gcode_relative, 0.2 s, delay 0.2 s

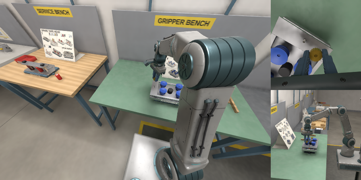R 519 152 148, 0 0 -100, 79 61 0, 25. Base. Head 14 49. Camera -1 169 589, 64 16 -75, 25 -97 0

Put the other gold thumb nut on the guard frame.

G91 G1 X-12.3 Y-1.1 Z-3.9 A0.0 B-0.1 C7.3 S0.2
